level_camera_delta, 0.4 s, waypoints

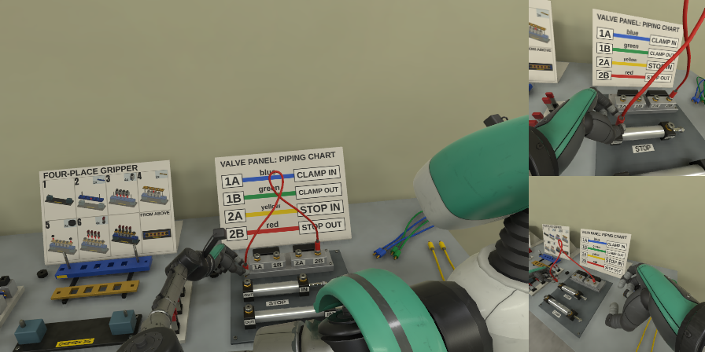R 367 486 851, -65 74 -15, -23 0 97, 19, tips 17 23 106, 17 70 108, 7 44 74, -10 40 66, -21 39 59. L -99 704 857, 67 72 17, 25 0 -97, 2, tips 15 -34 124, 16 -58 126, 6 -45 63, -10 -43 56, -22 -42 50. Base. Camera 1673, -3 45 89, 100 6 0

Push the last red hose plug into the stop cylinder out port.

R500500500500500500501t500500500i500499500m500500500r500500499l500500500 L501502500500500500498t502483494i503516494m500501501r500500500l500500500 B500500500
